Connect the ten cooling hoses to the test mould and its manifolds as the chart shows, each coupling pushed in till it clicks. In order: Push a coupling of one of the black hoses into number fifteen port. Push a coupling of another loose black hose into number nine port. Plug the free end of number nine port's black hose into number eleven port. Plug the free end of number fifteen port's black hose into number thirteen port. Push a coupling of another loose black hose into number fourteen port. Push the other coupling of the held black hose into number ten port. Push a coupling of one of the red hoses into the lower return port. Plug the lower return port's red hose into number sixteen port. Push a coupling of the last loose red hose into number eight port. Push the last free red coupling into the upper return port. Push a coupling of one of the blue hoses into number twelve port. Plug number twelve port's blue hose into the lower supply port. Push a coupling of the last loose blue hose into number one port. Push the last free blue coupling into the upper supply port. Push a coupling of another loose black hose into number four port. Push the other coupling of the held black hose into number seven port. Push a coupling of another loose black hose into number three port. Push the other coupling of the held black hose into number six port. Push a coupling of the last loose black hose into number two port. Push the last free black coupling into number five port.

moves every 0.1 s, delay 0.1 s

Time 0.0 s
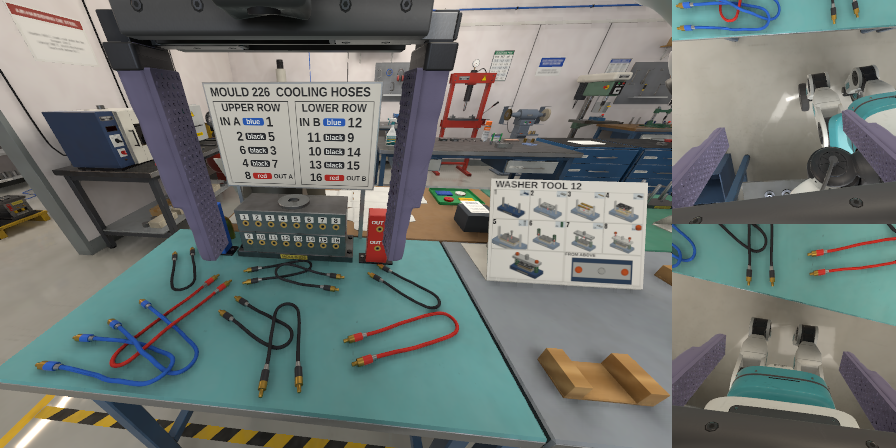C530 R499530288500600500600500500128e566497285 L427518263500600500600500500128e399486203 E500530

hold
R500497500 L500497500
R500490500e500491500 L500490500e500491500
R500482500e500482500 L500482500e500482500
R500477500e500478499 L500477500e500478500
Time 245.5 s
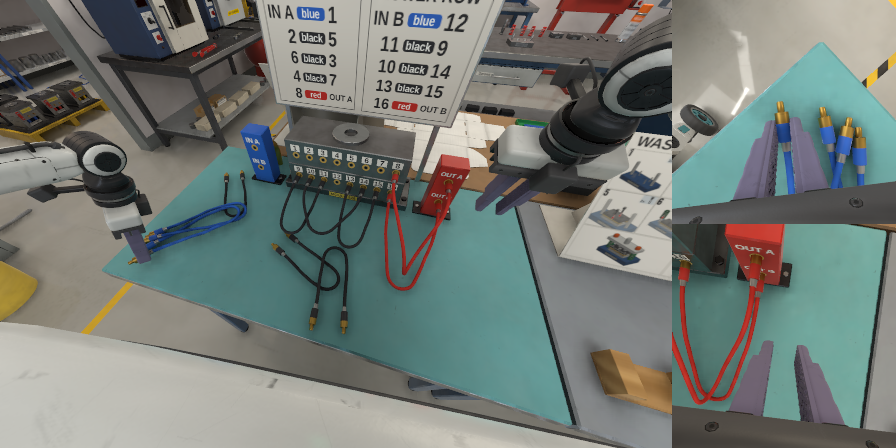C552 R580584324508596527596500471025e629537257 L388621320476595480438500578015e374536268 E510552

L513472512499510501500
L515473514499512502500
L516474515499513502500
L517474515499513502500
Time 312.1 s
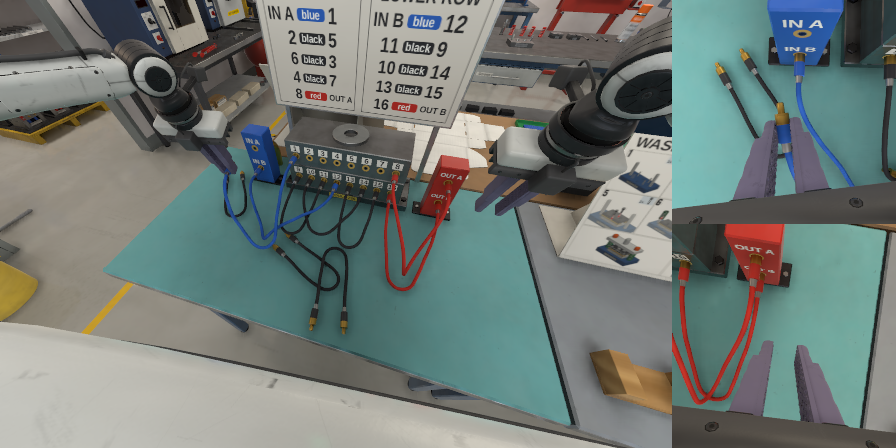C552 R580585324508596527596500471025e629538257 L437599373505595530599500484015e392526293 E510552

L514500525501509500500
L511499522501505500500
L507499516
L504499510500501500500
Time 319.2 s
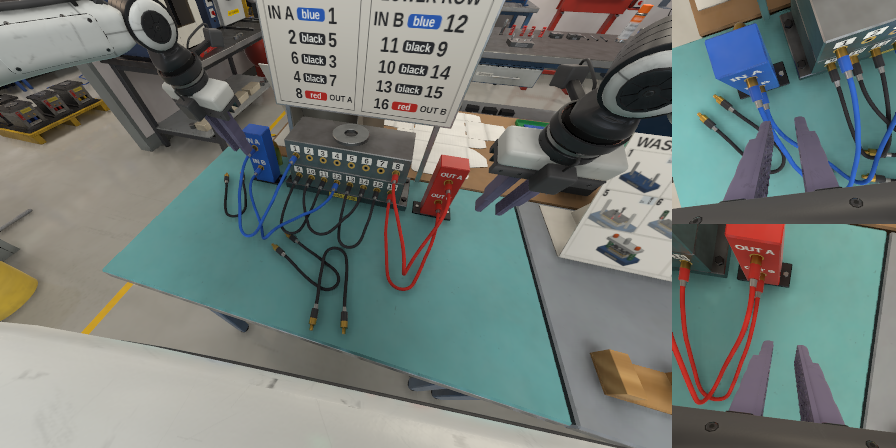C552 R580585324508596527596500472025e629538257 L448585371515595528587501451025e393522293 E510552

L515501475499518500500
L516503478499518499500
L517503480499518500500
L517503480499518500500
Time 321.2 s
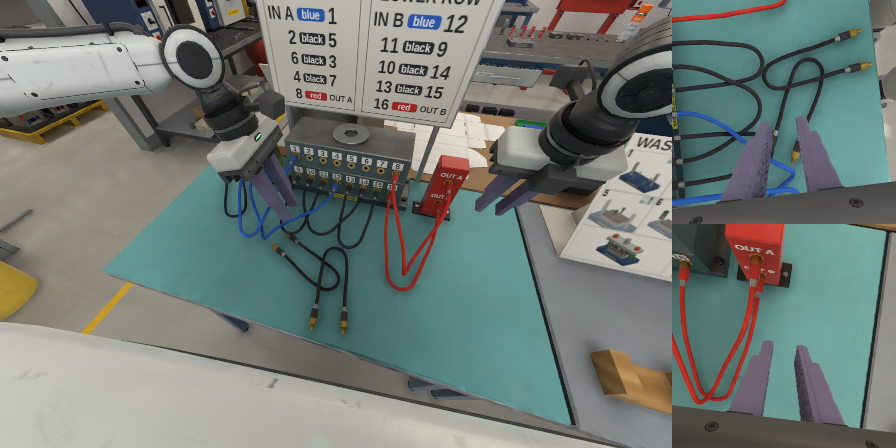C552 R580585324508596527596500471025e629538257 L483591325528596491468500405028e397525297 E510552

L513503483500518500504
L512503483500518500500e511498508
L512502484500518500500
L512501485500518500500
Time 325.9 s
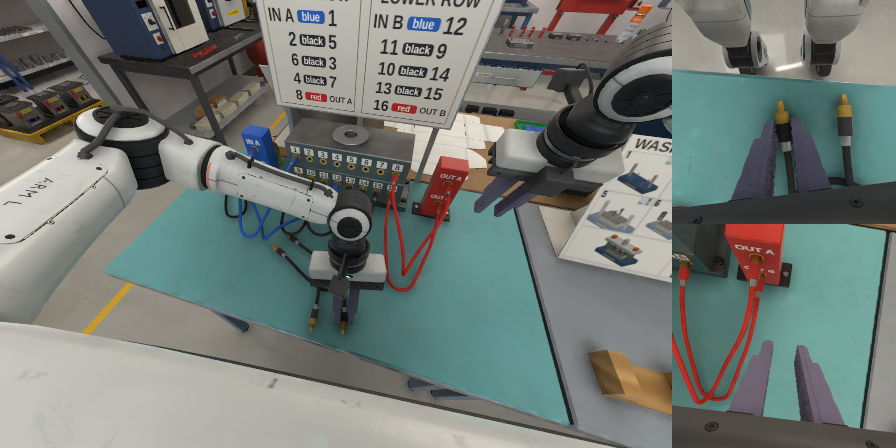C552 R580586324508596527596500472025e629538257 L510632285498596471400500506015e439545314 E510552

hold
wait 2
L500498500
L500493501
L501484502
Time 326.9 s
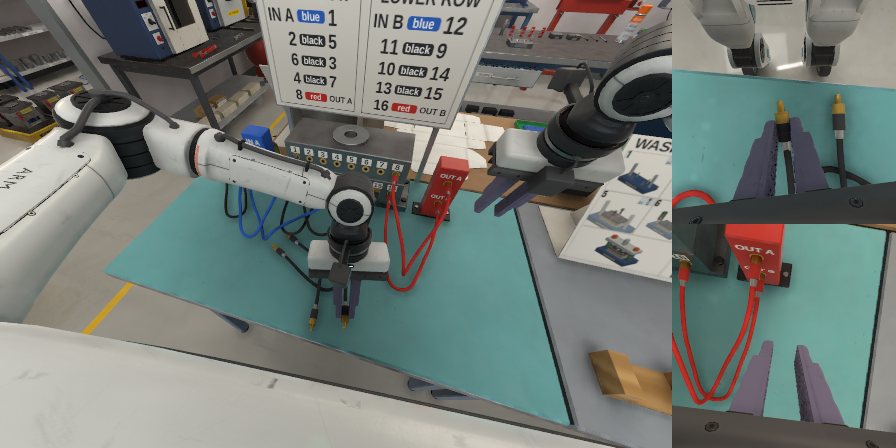C552 R580585324508596527596500472025e629538257 L510619286500596471400501504015e437537315 E510552

L501467506499494500500
L501468507499495501500
L502468508500494501500
L501469507500493500500e495481497
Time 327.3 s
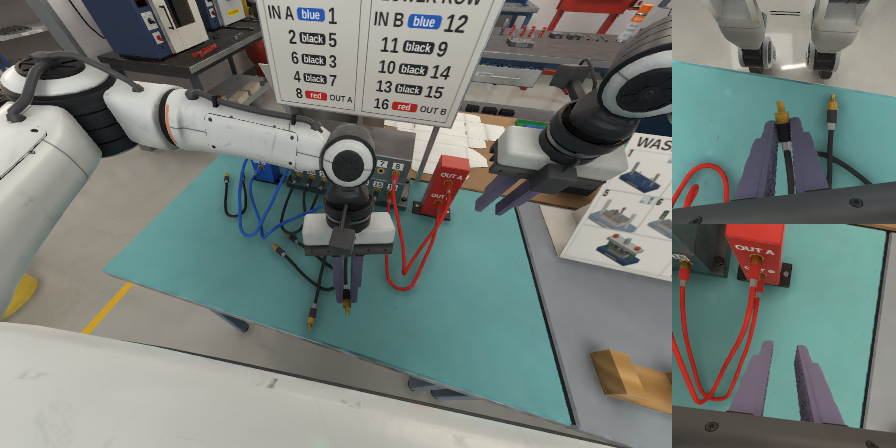C552 R580585324508596527596500472025e629538257 L510605289501596471400500495015e435530314 E510552

L501470506500493500500
L502473506500492500500
L503477507500490501500
L502483506499488502500
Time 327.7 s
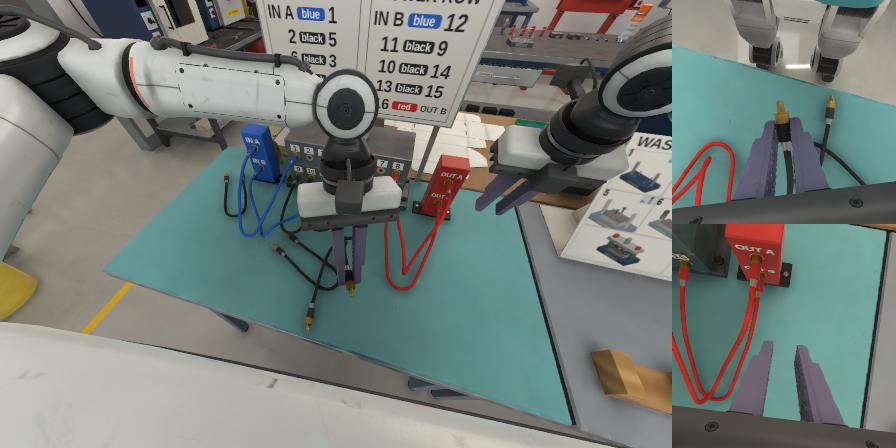C552 R580584324508596527596500472025e629537257 L511592292505596471401500483015e433523313 E510552

L503489505499485502500
L503493505500483502500
L503494505500483501500e495491498
L503495504499483501500
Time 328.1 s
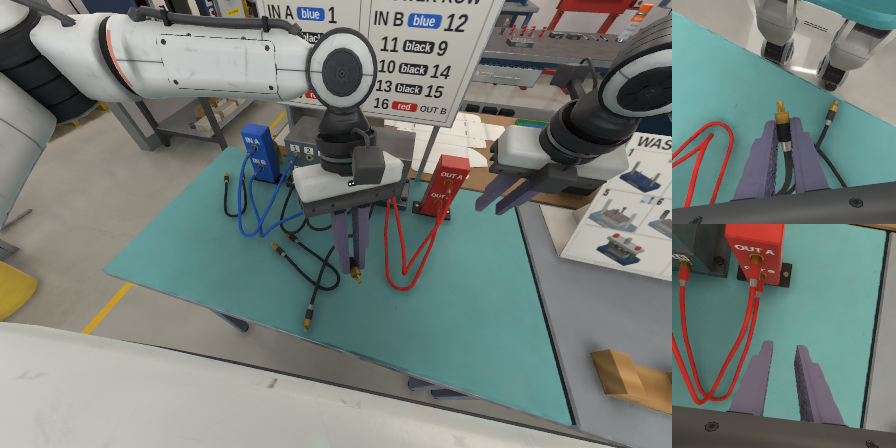C552 R580585324508596527596500472025e629537257 L512588295509596472408497461015e431520312 E510552

L503495504499482502500
L503495504499482502500
L503494504499483502500
L503495504498483501500
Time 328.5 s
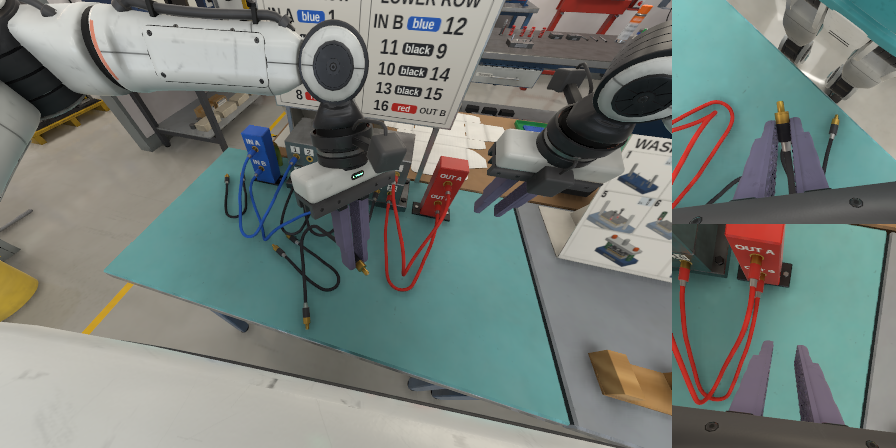C552 R580586324508596527596500472025e629538257 L513586296514596474422494437015e429519311 E510552

L504495505498482501500e496492497
L504495505498482501500
L504494504499483501500
L503494504499483501500
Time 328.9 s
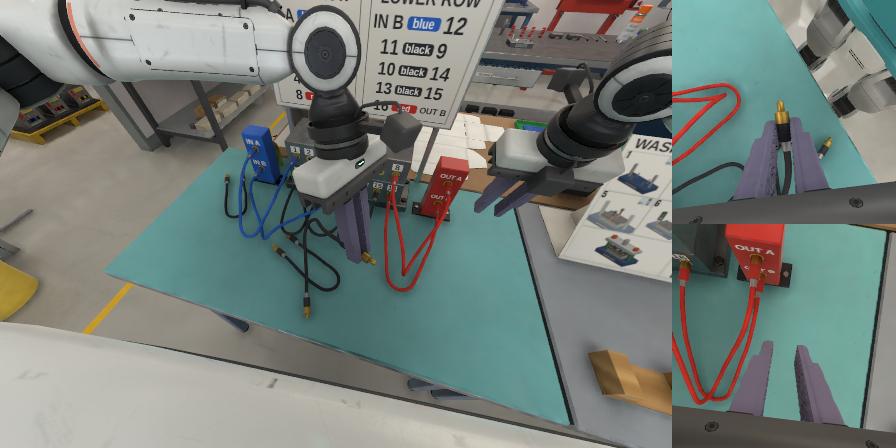C552 R580586324508596527596500472025e629538257 L515584298519595476442491419015e427516310 E510552

L503494505498483501500
L503495505498483501500
L504495504498482501500e498491496
L504495504498482501500
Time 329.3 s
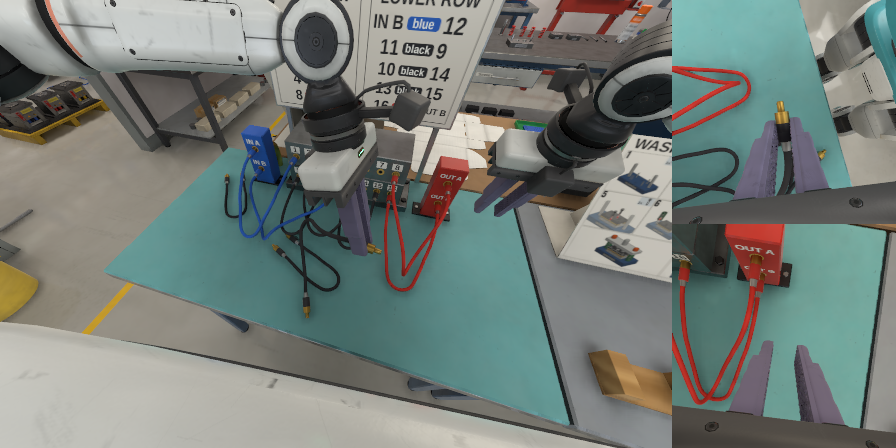C552 R580586324508596527596500472025e629538257 L517582300524595479466488407015e426513308 E510552

L504495504498483501500
L503495504498483500500
L502495503497482500500
L502496503496482500500
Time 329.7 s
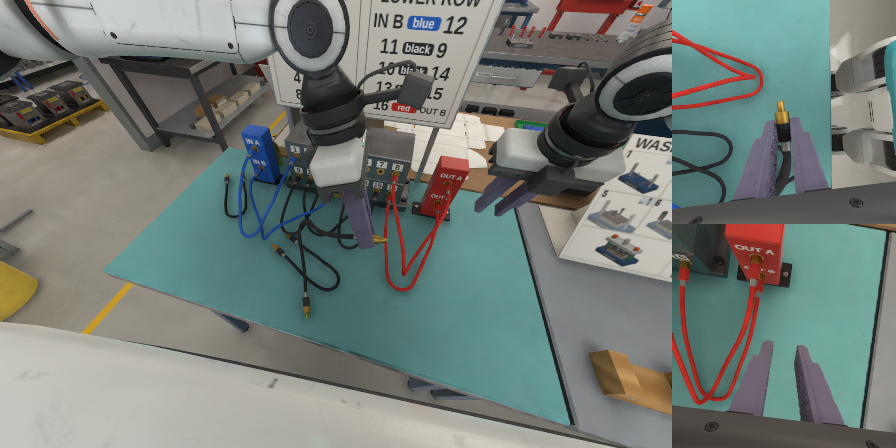C552 R580585324508596527596500472025e629538257 L518579302528594483492485402015e424511307 E510552

L503498503496483500500e497494496
L503501502495484499500
L501502501494484499500
L500503501493484499500
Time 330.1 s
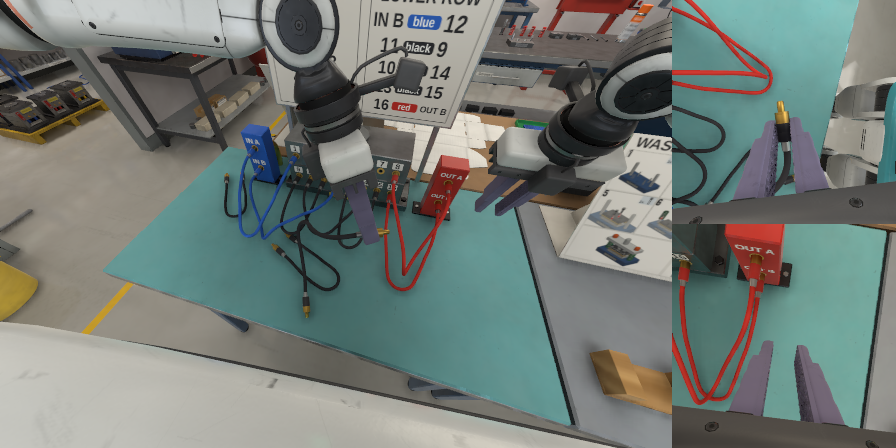C552 R580585324508596527596500472025e629538257 L519578303533593484518478404015e422509306 E510552

L500503501493484498500
L500503500493484497500e489500497
L500503500493484497500
L500503500494484497500
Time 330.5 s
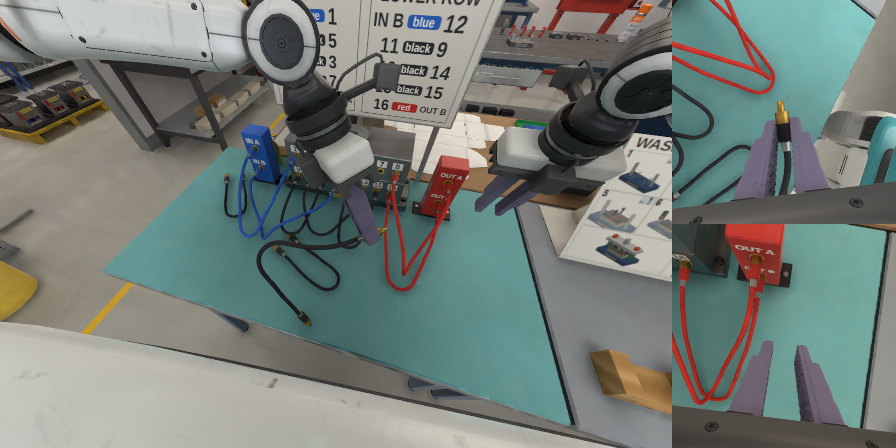C552 R580585324508596527596500472025e629538257 L519580303540590483539467414015e418510305 E510552

L500504501494484496500
L501503501494484496500
L500503501494484496500
L501503501495484495500
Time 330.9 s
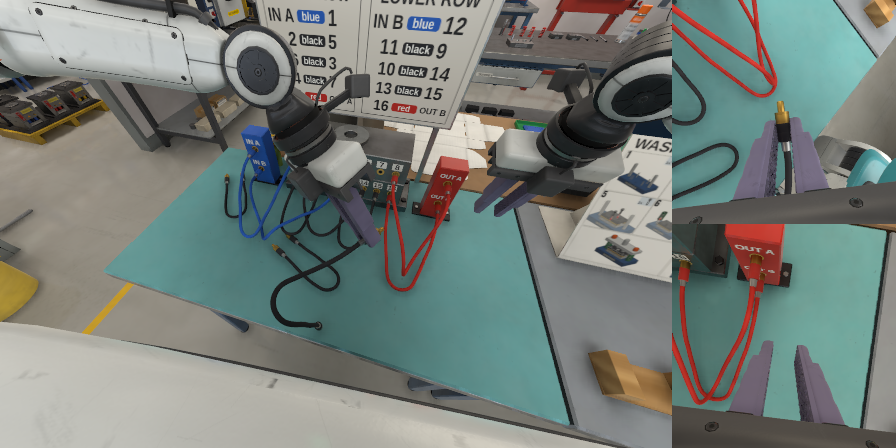C552 R580586324508596527596500472025e629538257 L520582303549586486557457430015e412512303 E510552

L501504500495484494500e488499493
L500504501495484494500
L500504501495484494500
L500504501496484494500
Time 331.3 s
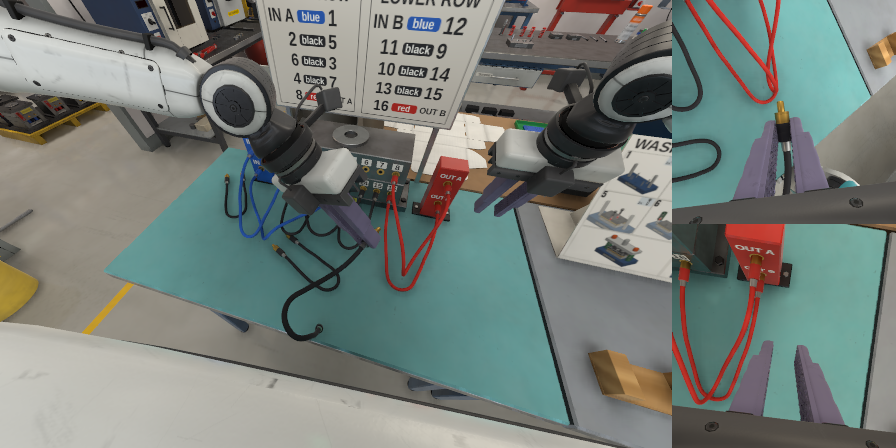C552 R580586324508596527596500472025e629538257 L520584304559581493568446450015e407512300 E510552

L501503501497484494500
L501503501497485495500e497489492
L500503500497488496500
L500501499498492497500
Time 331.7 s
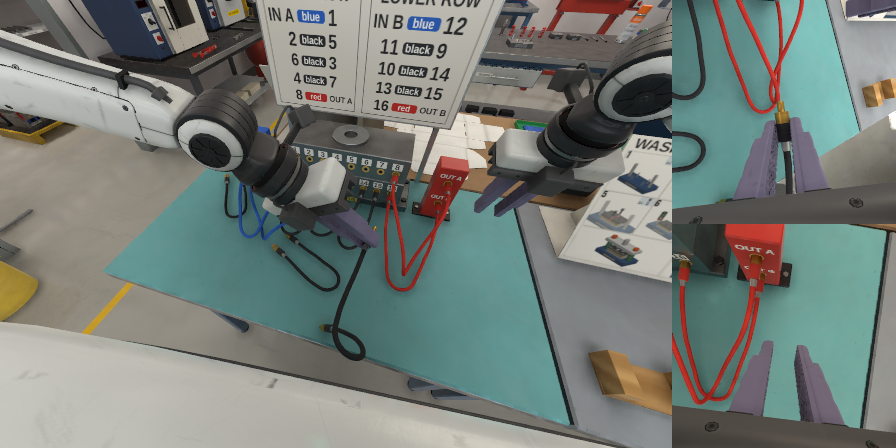C552 R580585324508596527596500471025e629538257 L520585304566575504572438469015e405508297 E510552

L500500499499495497500
L500500500
hold
hold
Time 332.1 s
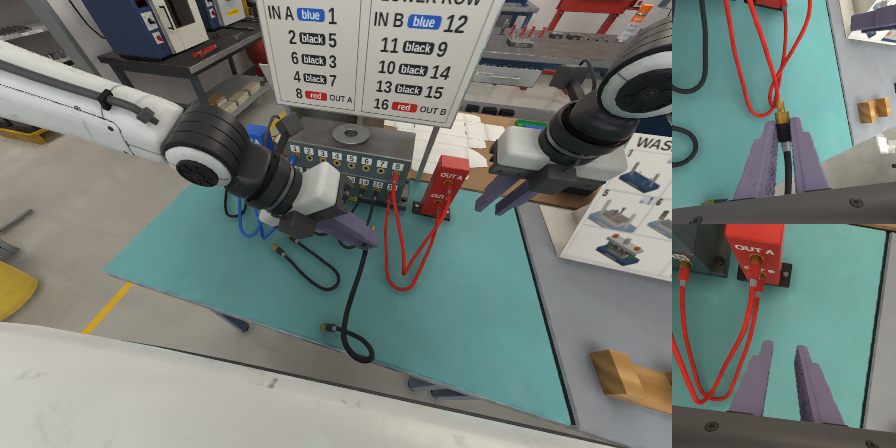C552 R580585324508596527596500472025e629538257 L520585304568573507572435474015e405507296 E510552

hold
R498501497500499500500 L500498500500499500500
R496503493 L500494501
R492505486500498500500 L500489502
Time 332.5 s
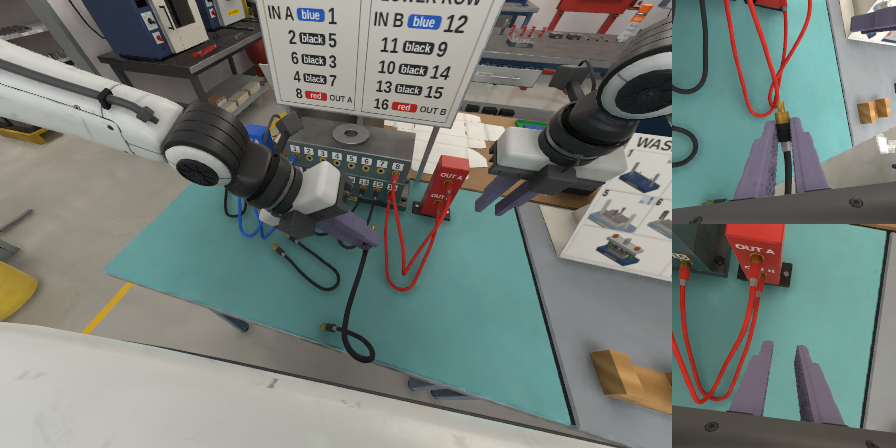C552 R579585323508596528596500472025e630538257 L520584304568573507572436475015e404507296 E510552

R488507480500496500500 L500484503501499499500
R485508475500495500500 L500481503501499498500e493494493
R484509472500495500500 L500479503501499497500
R484510471500495501500 L501479506
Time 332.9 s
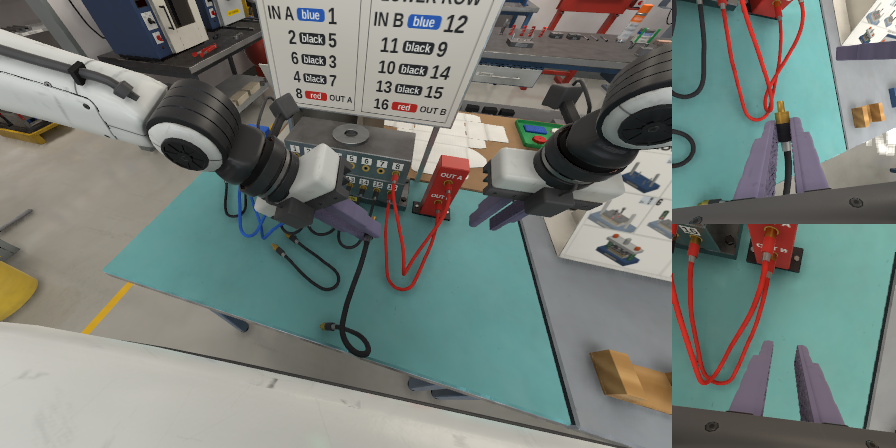C552 R574589314507596529598500478025e631539254 L520577305569572509571434475015e402505293 E510552

R483512471499494501500 L502481508500499498500
R483513474499494500500 L503483510500499498500
R482516476499494500500 L504485513500499498500
R480519478500494500500 L505488515500499497500
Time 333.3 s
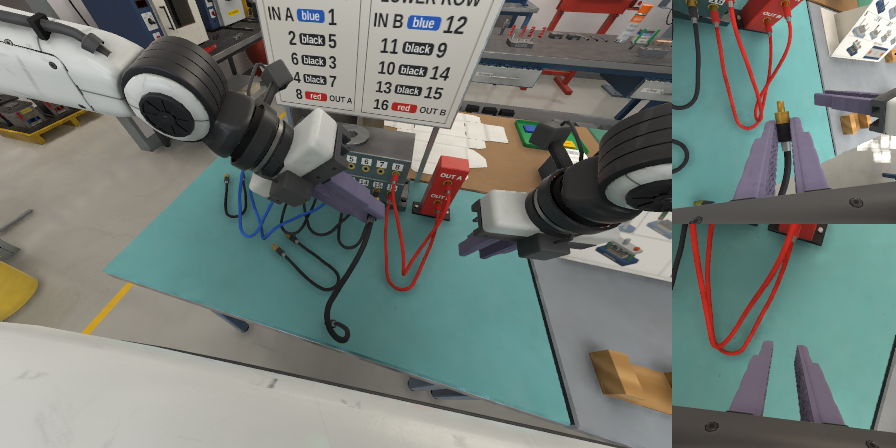C552 R566594302504596529599500486025e632542253 L521569309571570510570433475015e401506292 E510552

R480520480500494500500 L506489517500500497500
R482518483499495500500e495506508 L506491517499500498500
R485515486499496500500 L506493515499500498500
R489511491500497501500 L504496510
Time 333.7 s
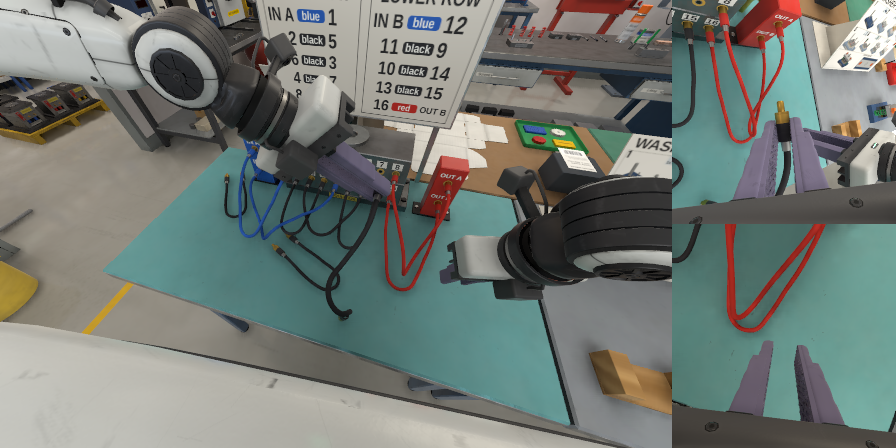C552 R558603294502596529600500494025e629547256 L524565316573567510567430476015e402508295 E510552

R493507495500498501500 L501498506
R497503498499499500500 L500498503
L500499501
R500500500
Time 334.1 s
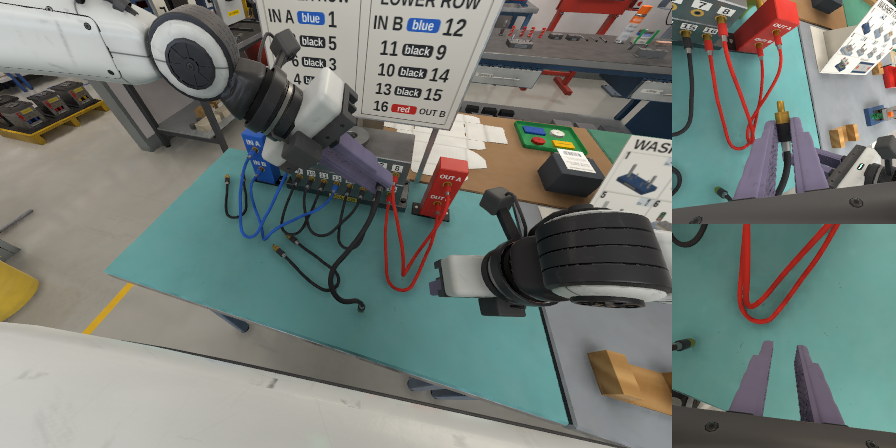C552 R556606292501596528600500497025e628548257 L524564318574567510567429476015e402509295 E510552

hold
hold
hold
hold
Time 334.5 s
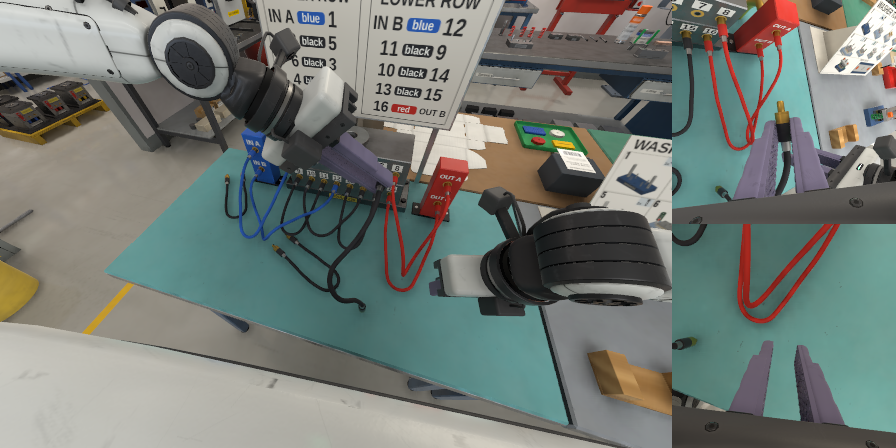C552 R556606292501596528600500497025e628548257 L524565318574567510567429476015e402509295 E510552

hold
hold
L500500501
L500499502
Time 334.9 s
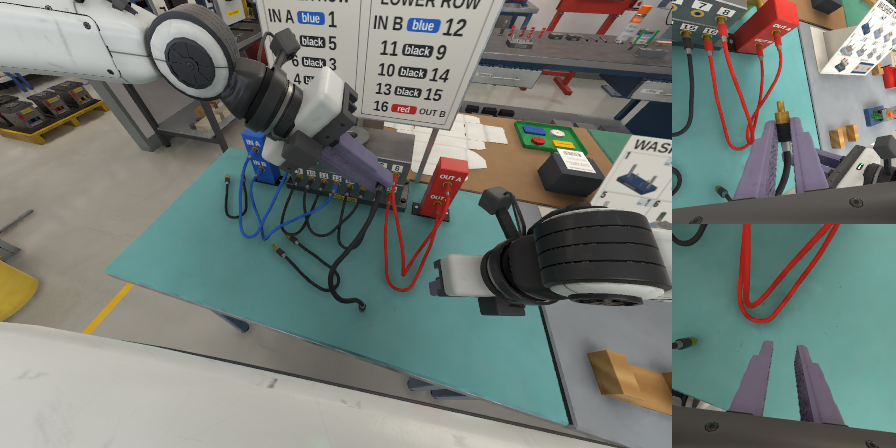C552 R556606292501596528600500497025e628548257 L524565318574567510567429476015e402509295 E510552

L501498503
L502497505
L502497507
L502497507
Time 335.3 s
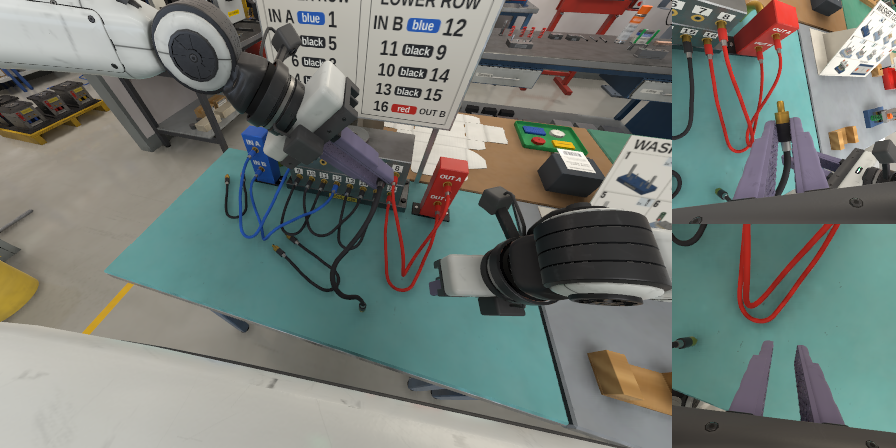C552 R556606292501596528600500497025e628548257 L525563321574567510567430476015e403509296 E510552

L502496507
L502496507
L502497507
L501497507
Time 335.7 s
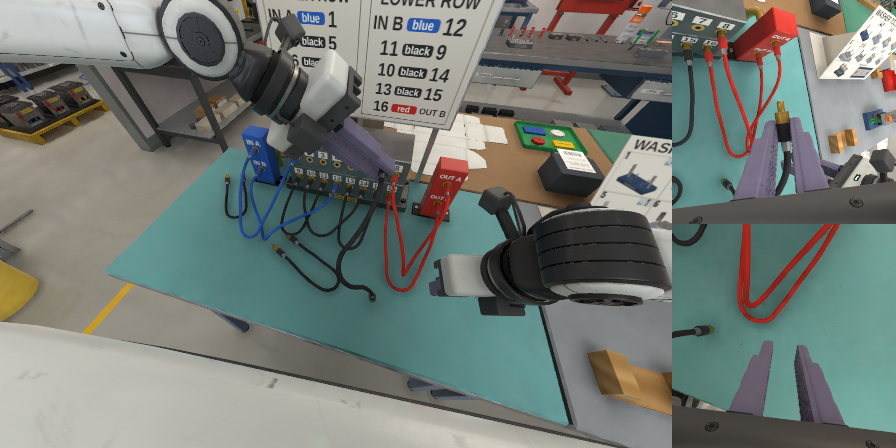C552 R556606292501596528600500497025e628548257 L526562324574567510567429476015e404510297 E510552

L501497508
L501497507
L501498506
L501498505
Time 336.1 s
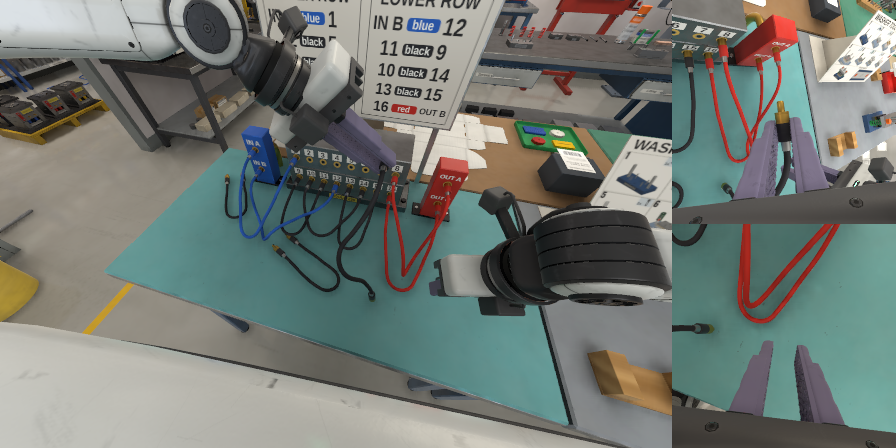C552 R556606292501596528600500497025e628548257 L526561327574567510567429476015e405511298 E510552

L501499504
hold
L500499501
hold
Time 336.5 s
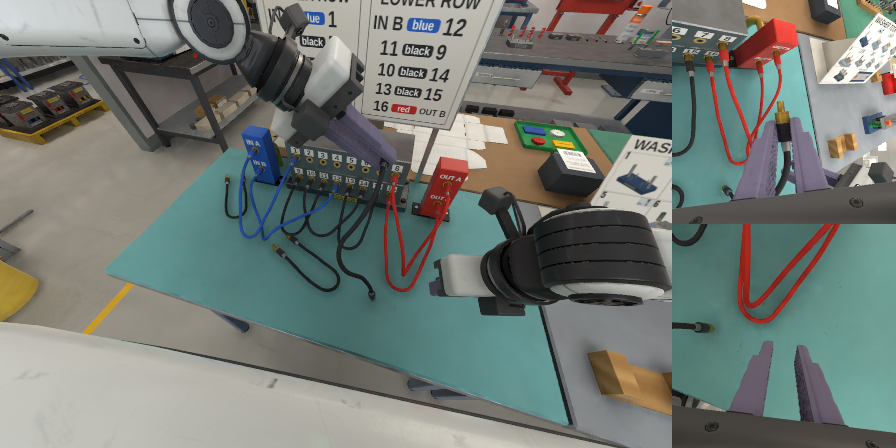C552 R556606292501596528600500497025e628548257 L527560328574567510567429476015e405511299 E510552

hold
hold
L499500502
L499499503
L499498505
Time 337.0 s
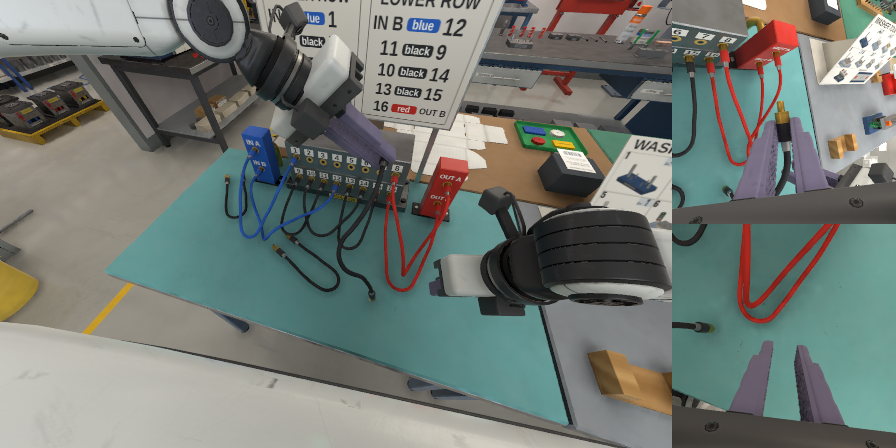C552 R556606292501596528600500497025e628548257 L526560329574567510567429476015e405511299 E510552

L498497508
L498496510
L497496512e501500499
L497497512
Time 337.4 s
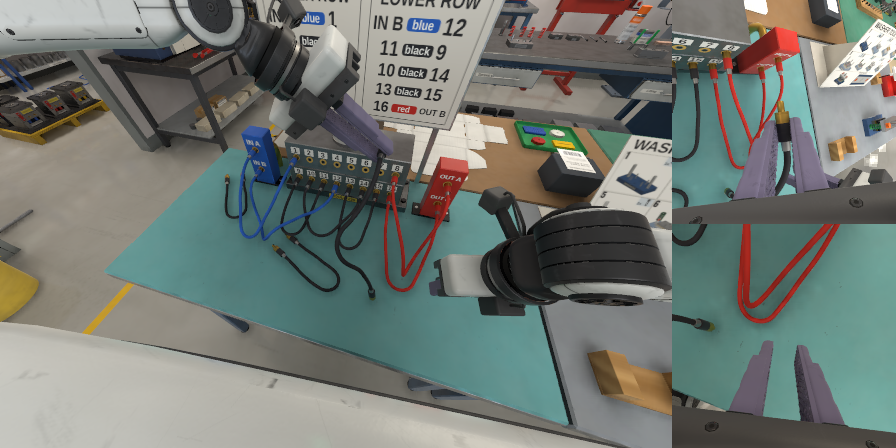C552 R556605292501596528600500497025e628548257 L525558333574567510567429476015e406511299 E510552

L498497512
L498498513
L497499514
L498500512
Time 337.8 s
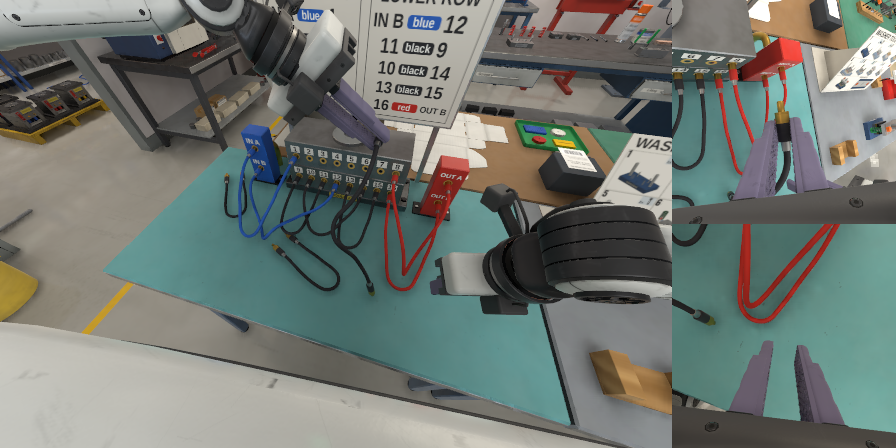C552 R556605292501596528600500497025e628547258 L524557339574567510567429476015e406512300 E510552

L498500510
L499500507
L499500504
hold
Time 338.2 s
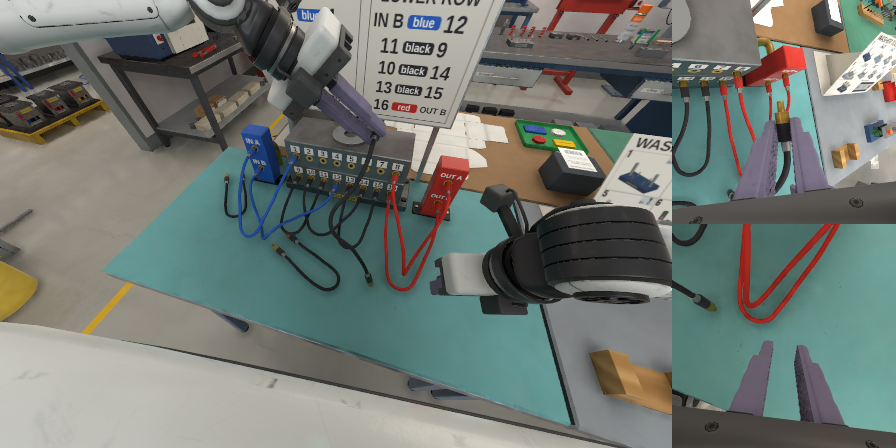C552 R556605292501596528600500497025e628547258 L524557342574567510567429476015e407514301 E510552

hold
L500501498
L499504496
L498509492
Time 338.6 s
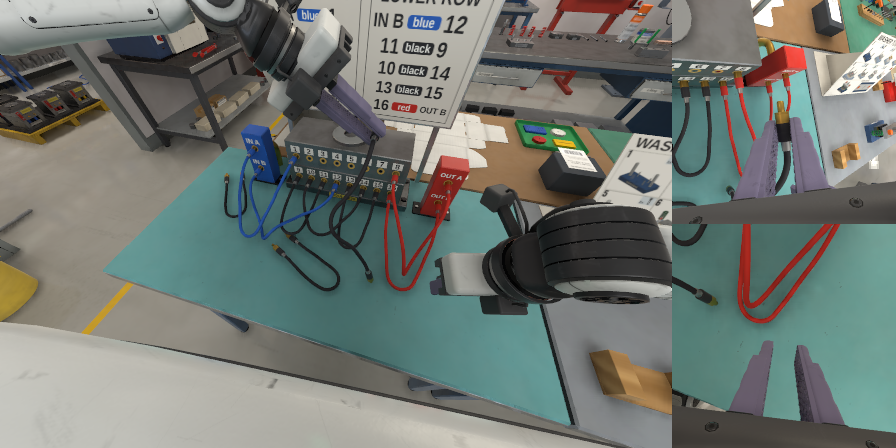C552 R556605292501596528600500497025e628547258 L524558341574567510567430476015e407514301 E510552

L498513488
L498516485
L497518482
L496518481e492500495
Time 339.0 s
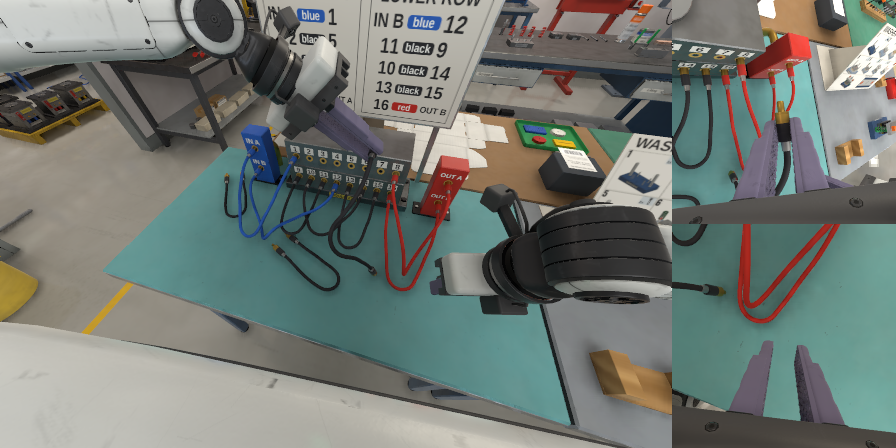C552 R556605292501596528600500497025e628547257 L522565335574567510567429476015e403515299 E510552

L496517481
L496516481499501500500
L496516481
L496516481
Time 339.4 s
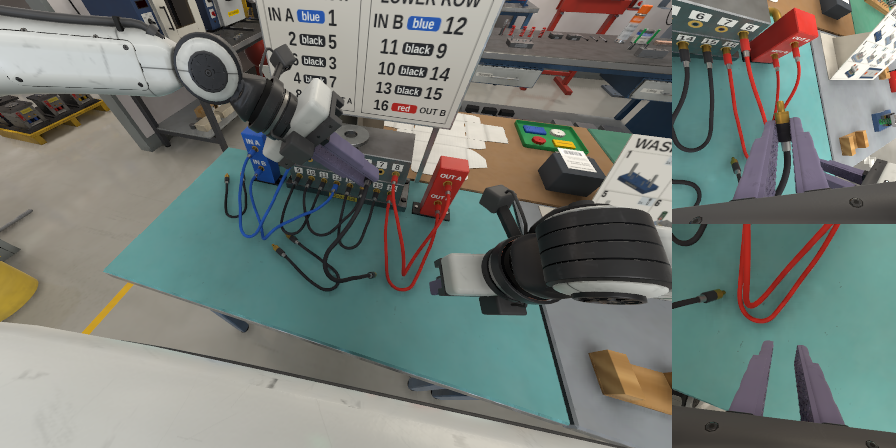C552 R556605292501596528600500497025e628548257 L521572326574566509566429476015e400516297 E510552

L496516481e496497496
L496517481
L496517482499500501500
L495518483499501501500
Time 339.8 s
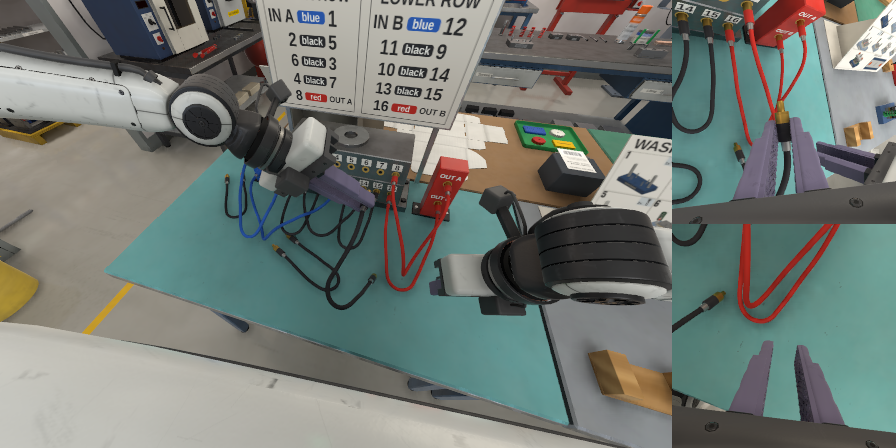C552 R556605292501596528600500497025e628548257 L519580318574567509567429477015e398516296 E510552

L494519485
L493520487499501500500
L493520488
L493522489
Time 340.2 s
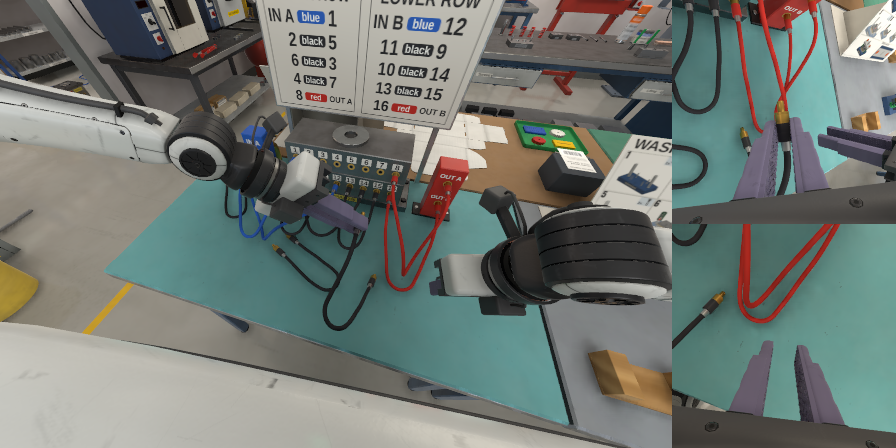C552 R556605292501596528600500497025e628548257 L516589312574567507567429476015e396519295 E510552

L492522491499500501500e494515499
L492522491
L492522491499501500500
L492522492e493517498
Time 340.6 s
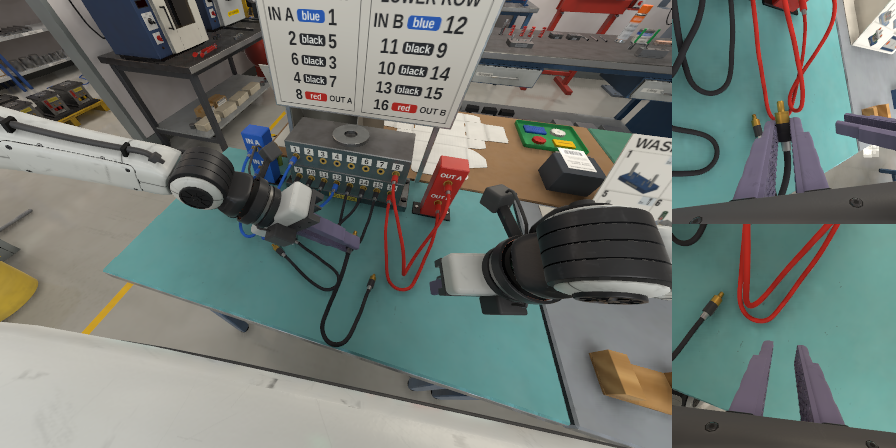C552 R556605292501596528600500497025e628547257 L513598308574567506567429477015e394524294 E510552

L491522493e492521496
L490522496
L490523498
L490523499499499501500
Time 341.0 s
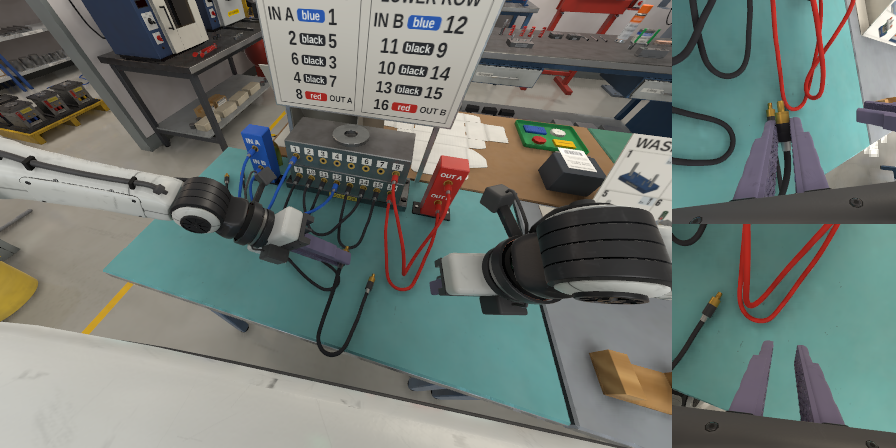C552 R556605292501596528600500497025e628547257 L509608306574567506567429477015e391532293 E510552

L489522500499498501500
L489519501500498500500
L490516501e492515492
L493512501500499500500
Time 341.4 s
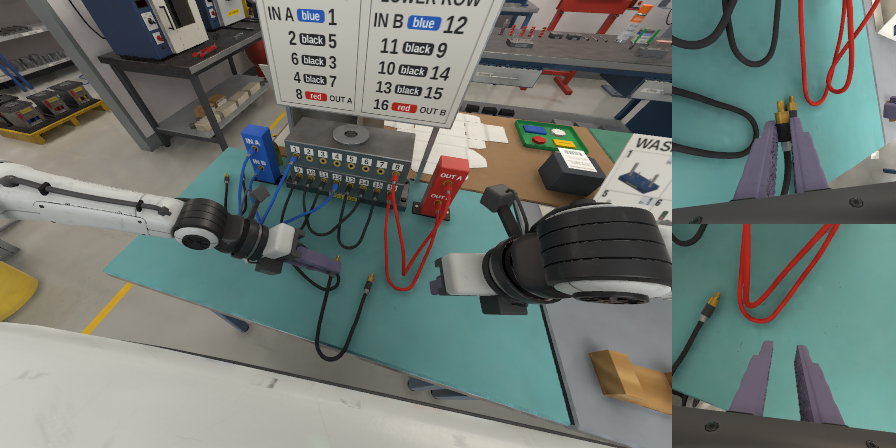C552 R556604292501596528600500497025e628547258 L504616306573568507567429478015e388537290 E510552

L496507501
hold
L500501500
hold
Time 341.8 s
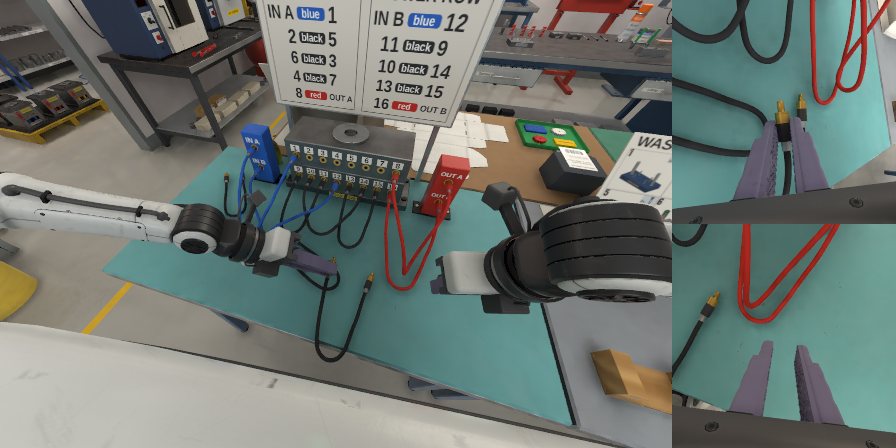C552 R556604292501596528600500497025e628547258 L503618307573568508568429479015e387538289 E510552

hold
R496501500500501500500
R490502501501503501500
R483504504501507501500e483503521
R476506506500510501500
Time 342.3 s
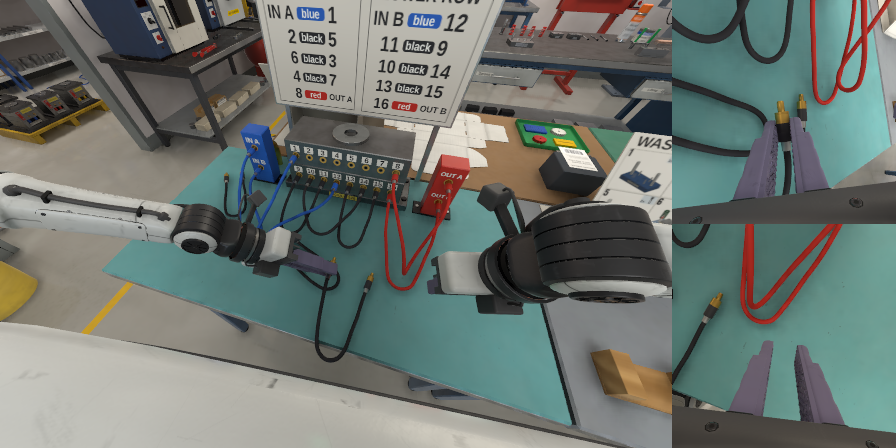C552 R553605292501596529600501494025e624548263 L503618307573568508568429479015e387538290 E510552

R469507507500512501500
R466507507500513501505
R465507508501514501500e459505532
R466509508501513501500e461496528
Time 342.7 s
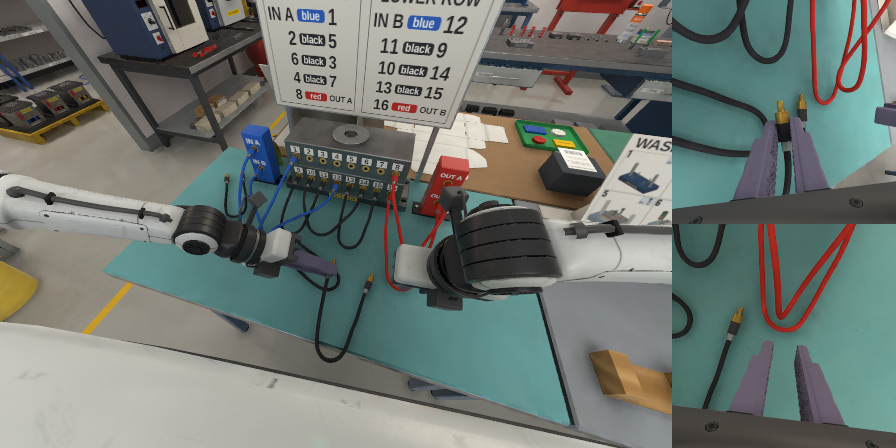C552 R539609295505596528597502475025e608552278 L503619307573568508568429479015e388539290 E510552

R469514509500511501500
R472518510500509501497e470508515
R480520509501506501500
R489520508501503501500
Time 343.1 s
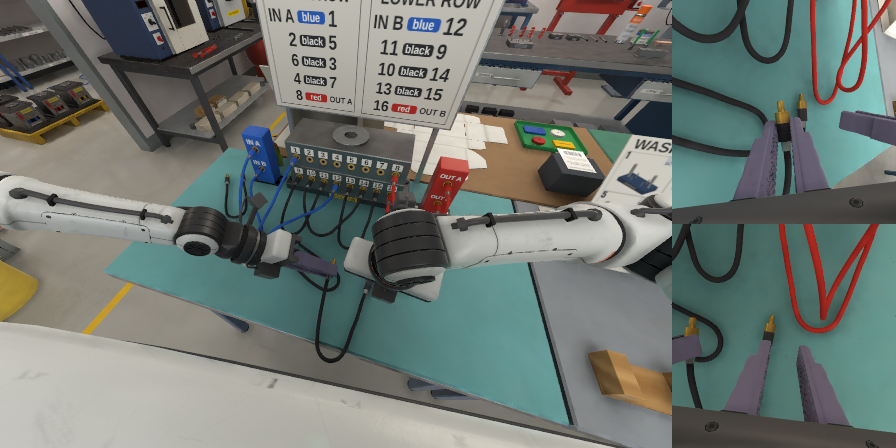C552 R526616299509596527591503460028e594555285 L503619307573568507568429479015e388539290 E510552

R496515506500502501500
R498509503
R499504501
hold
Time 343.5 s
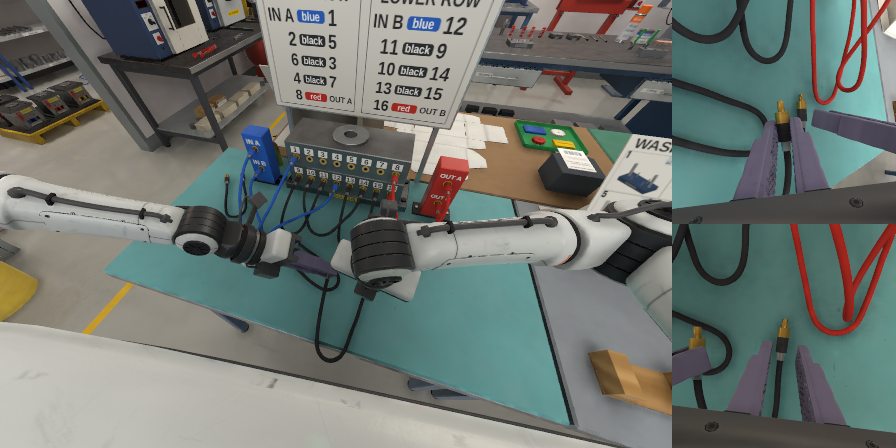C552 R524622301510596527590503457027e592558285 L503619307573568508568429479015e388539290 E510552

hold
hold
R500502501
R500505502
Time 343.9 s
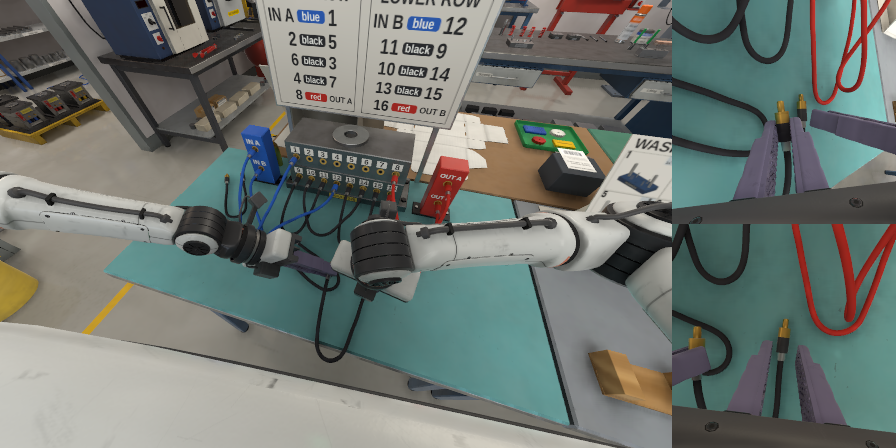C552 R524622301509596527590503457027e593558285 L503619307573568508568429479015e388539290 E510552

R501510503500499500500
R502514503
R501515503
R501514503
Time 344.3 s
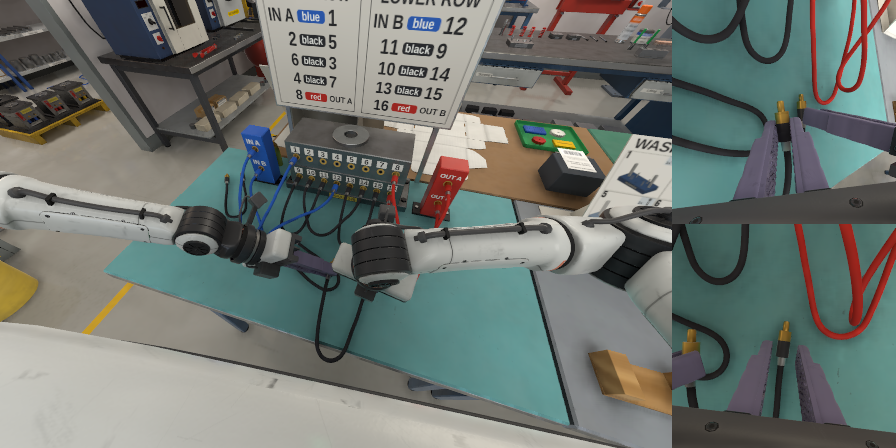C552 R525627303509596527591503458027e593560284 L503619307573568508568429479015e388539290 E510552

R500510503500499500500
R501506502
R500504501
R500503501
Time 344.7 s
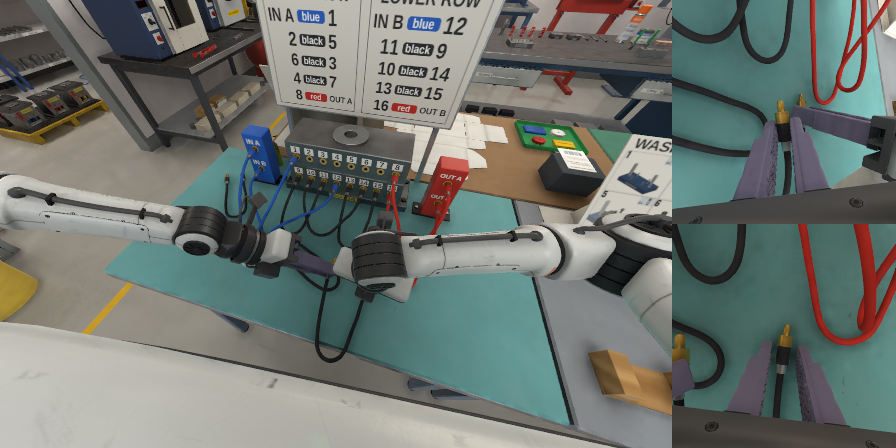C552 R525630304509596527591503459027e593562283 L503619307573568507568429479015e388539290 E510552

R500503501
R501502500
R501502500
hold
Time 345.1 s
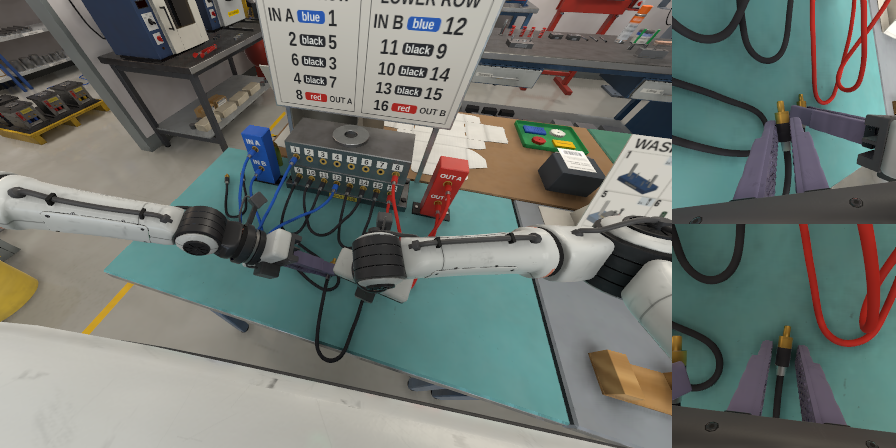C552 R525631304509596528591503459027e594562283 L503619307573568508568429479015e388539290 E510552

hold
R501502500500500500473
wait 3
L500500500
hold
hold
